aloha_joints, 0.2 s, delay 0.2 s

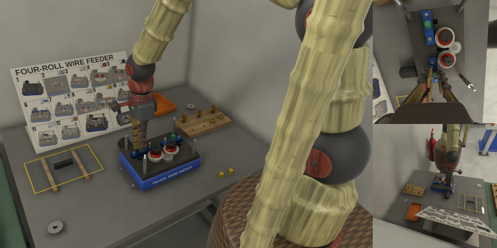R joints -19 17 39 94 0 31 107, 524 173 103, -1 0 -100, -100 -4 1, 12. Torso joints 281. Base. Camera -198 441 726, 71 -42 -57, -46 -88 8
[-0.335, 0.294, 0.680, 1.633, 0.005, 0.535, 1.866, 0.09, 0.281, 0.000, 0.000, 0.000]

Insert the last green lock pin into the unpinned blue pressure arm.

[-0.335, 0.296, 0.683, 1.632, 0.005, 0.530, 1.866, 0.19, 0.281, 0.000, 0.000, 0.000]
